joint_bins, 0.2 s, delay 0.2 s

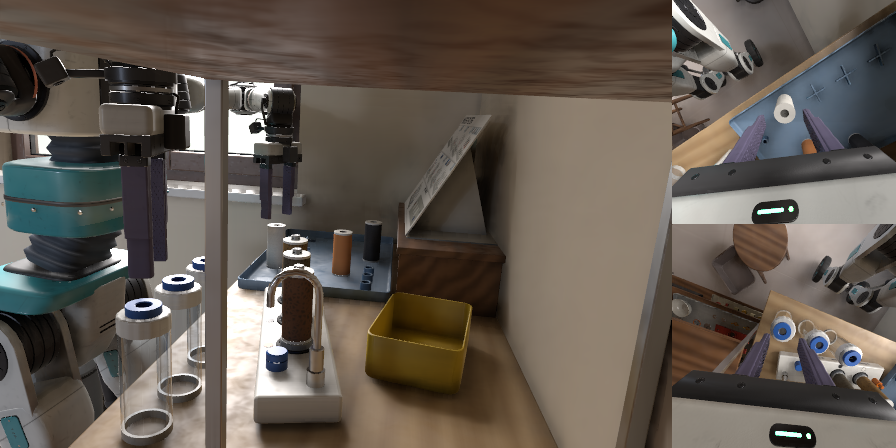R joints 120 72 -111 118 101 -92 25, 383 -334 213, 1 0 -100, -34 94 0, 52. L joints 101 84 -102 138 -90 88 -144, 292 316 143, 0 -1 -100, 30 95 -1, 70. Torso joints 379. Base. Camera 707 -806 381, -23 95 -21, 97 24 5

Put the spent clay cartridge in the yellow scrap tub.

122 113 133 129 123 144 147 120 128 128 128 128 128 128 128 139 128 128 128 128
